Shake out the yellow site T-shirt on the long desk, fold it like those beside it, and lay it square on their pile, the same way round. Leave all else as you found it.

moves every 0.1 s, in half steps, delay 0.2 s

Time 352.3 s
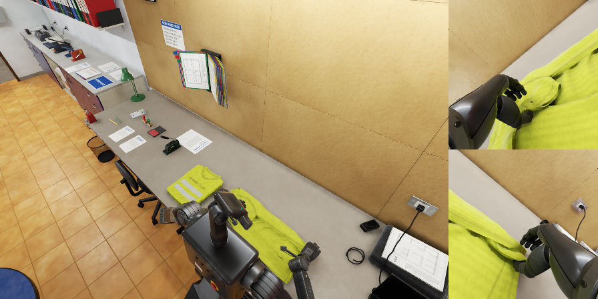C543 R599833393524594523567466566040t515519624i521574625m504574625r487574622l473576609e571796286 L509829460525594523433535435040t515481625i521426625m504426625r488426621l472424609e401796436

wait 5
R500482498497500503500 L499484496498500502500
R497464497495500505500 L497466495495500505500
R493444495492500508500e532476505 L495448495492500508500
R490438494490498510500e539470508 L495442495490502510500
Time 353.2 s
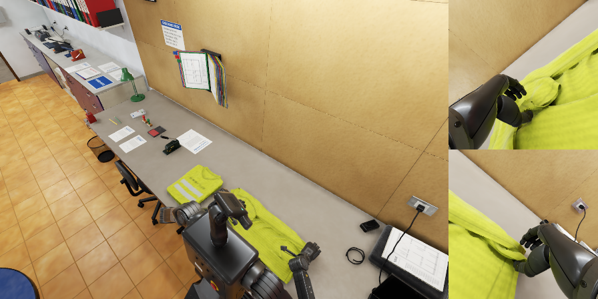C543 R599831393523595522567468566039t515520625i521574625m504574625r487574622l473576609e572795286 L509828460525594523432533434039t515480625i521426625m504426625r488425621l472424609e401795436

R491438488488488511500 L499440494490514512500
R492444483486476509500 L505442495491524514500
R490446475484468510500 L517444492491532516500
R490448472484466510500 L528448488491534516500
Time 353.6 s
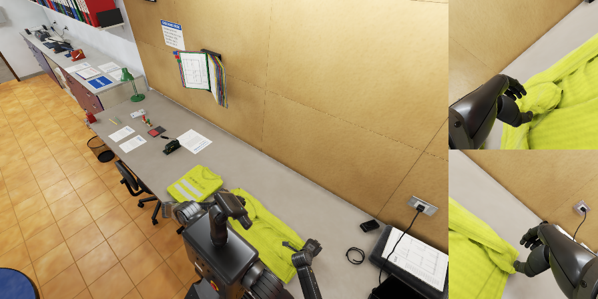C543 R597820391516597517566477572039t515520625i521574625m504574625r487574622l473576609e579789287 L508817458519597516427525437039t515480625i521426625m504426625r488425621l472424609e403792444

R488450466486466509500 L536450486491534516500
R489452459486466509500 L542452487491532514500
R490456453486466509500 L551456482491532514500
R491462451486468509500 L559460479491532514500
